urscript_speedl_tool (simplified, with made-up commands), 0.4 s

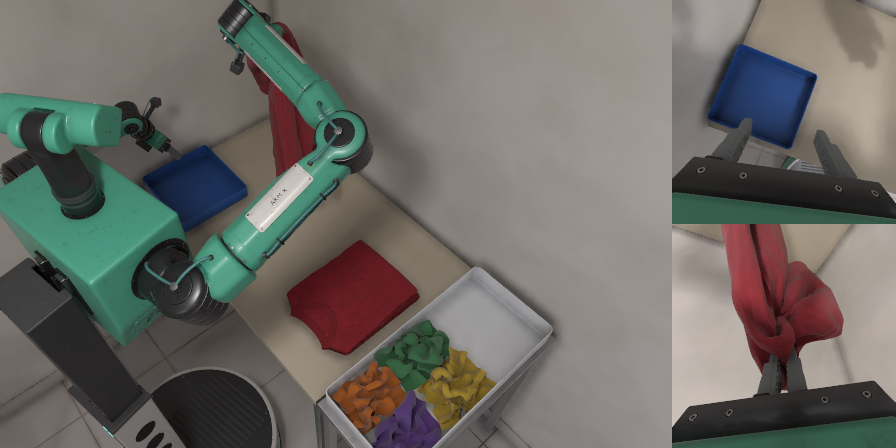R -158 804 1194, 22 70 67, -95 0 31, 8. L -528 1223 1249, 26 91 33, 78 0 -62, 80. Base. Camera 1543, 0 79 61, 100 0 0

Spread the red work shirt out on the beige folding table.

right: speedl(in_tool([0.001, -0.003, -0.002, 0.00, 0.00, 0.00]), a=5)
right: rq_move(241)
left: speedl(in_tool([0.000, 0.003, -0.002, 0.00, 0.00, 0.00]), a=5)
left: rq_move(70)
set_base([0.000, 0.001, 0.001])
